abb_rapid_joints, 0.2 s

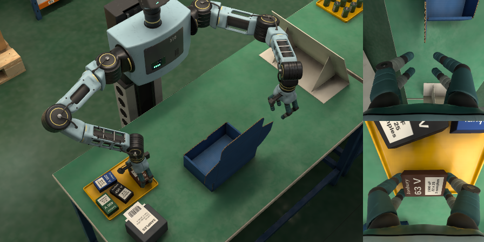R joints 83 82 -120 128 63 -61 -124, 310 -310 827, 0 0 -100, -100 6 0, 77, tips 19 -45 131, 19 48 131, -19 48 131, -19 -45 132. L joints 87 36 -74 74 -97 103 -142, 564 216 1062, 0 0 -100, -100 0 0, 36, tips 19 26 131, 19 -26 131, -19 -26 131, -19 26 131. Torso joints 737. Base. Camera 1189 -815 2500, -47 39 -80, 65 76 -1
T_ROB_R: MoveAbsJ [82.5,82.3,-120.5,128.2,63.3,-61.4,-123.7], vmax, fine, tool0;
T_ROB_R: g_MoveTo 76.9;
T_ROB_R: Set_thumb [18.8,-45.2,130.9];
T_ROB_R: Set_index [18.6,48.0,131.5];
T_ROB_R: Set_middle [-18.6,48.1,131.5];
T_ROB_R: Set_ring [-18.6,-45.1,131.5];
T_ROB_L: MoveAbsJ [86.6,35.9,-73.6,74.4,-96.6,102.8,-142.5], vmax, fine, tool0;
T_ROB_L: g_MoveTo 36.2;
T_ROB_L: Set_thumb [18.6,26.2,130.7];
T_ROB_L: Set_index [18.6,-26.1,131.4];
T_ROB_L: Set_middle [-18.6,-26.1,130.9];
T_ROB_L: Set_ring [-18.6,26.1,130.6];
Set_torso [736.7];
Set_base [0.0,0.0,0.0];

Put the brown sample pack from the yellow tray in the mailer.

T_ROB_R: MoveAbsJ [83.9,83.9,-119.3,130.1,64.7,-63.8,-124.4], vmax, fine, tool0;
T_ROB_R: g_MoveTo 61.9;
T_ROB_R: Set_thumb [18.8,-26.5,130.0];
T_ROB_R: Set_index [18.6,17.4,128.5];
T_ROB_R: Set_middle [-18.6,17.6,128.5];
T_ROB_R: Set_ring [-18.6,-18.0,128.5];
T_ROB_L: MoveAbsJ [86.6,35.9,-73.6,74.5,-96.6,102.8,-142.4], vmax, fine, tool0;
T_ROB_L: g_MoveTo 36.0;
T_ROB_L: Set_thumb [18.6,26.6,130.6];
T_ROB_L: Set_index [18.6,-26.3,131.5];
T_ROB_L: Set_middle [-18.6,-26.0,131.6];
T_ROB_L: Set_ring [-18.6,26.1,130.7];
Set_base [-0.1,0.1,0.0];
